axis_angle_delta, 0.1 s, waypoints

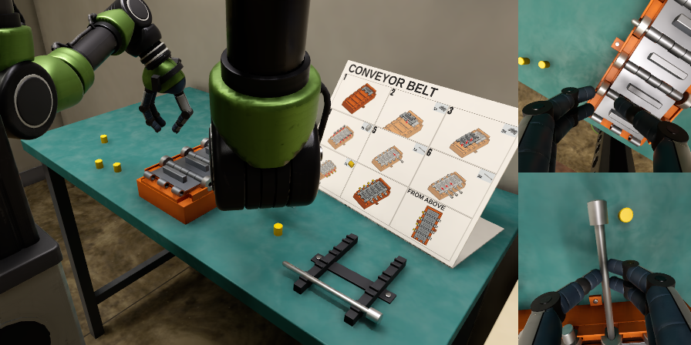R 425 78 907, 0 -1 -100, -100 2 0, 4, tips 0 -11 145, 12 10 147, -12 10 146. L 373 322 996, 6 14 -99, 44 -89 -10, 21, tips 0 20 145, 12 -19 146, -12 -19 146. Base. Camera -155 -415 1379, 65 57 -50, 66 -75 0

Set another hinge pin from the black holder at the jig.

right position: 0.1 0.8 0.0; rotation: 0.68 0.38 0.63 0.8; gripper: 0.0; thumb: 0.0 1.9 -0.9; index: 0.0 -1.9 -0.9; middle: 0.0 -1.6 -0.7
left position: 0.0 0.0 0.0; rotation: 0.12 0.05 -0.99 0.7; gripper: 2.1; thumb: 0.0 -0.1 0.0; index: 0.0 0.1 0.0; middle: 0.0 0.1 0.0
base: 0.0 0.0 0.0
